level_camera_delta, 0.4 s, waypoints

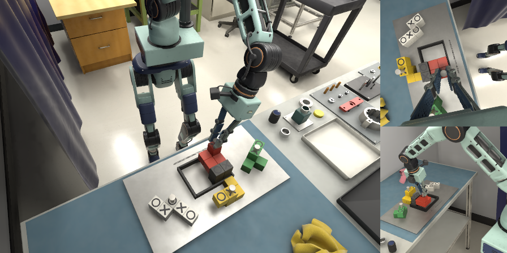R 107 552 412, -28 95 -16, -49 1 87, 17. Camera 1546, 3 77 64, 100 -4 0

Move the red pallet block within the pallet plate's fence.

R501519502500499499483
